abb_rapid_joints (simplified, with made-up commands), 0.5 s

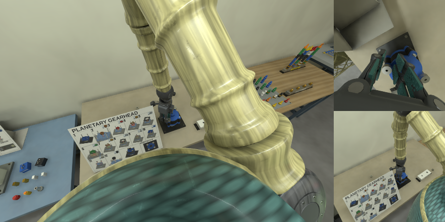R joints 134 -15 -3 130 -106 13 71, 533 -179 128, -1 0 -100, 70 -71 0, 28. Torso joints 803. Base. Head -21 53. Camera 119 -24 792, 55 -22 -80, -37 -93 0
MoveAbsJ [134.2,-15.1,-2.9,130.3,-106.2,13.2,70.7], v10, fine, tool0;
g_MoveTo 27.6;
Set_torso [802.8];
Set_base [0.0,0.0,0.0];
Set_head [-21.5,53.4];

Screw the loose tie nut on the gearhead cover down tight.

MoveAbsJ [134.5,-0.4,2.1,134.7,-101.9,-1.1,59.1], v150, fine, tool0;
g_MoveTo 27.0;
Set_base [0.1,0.1,0.0];
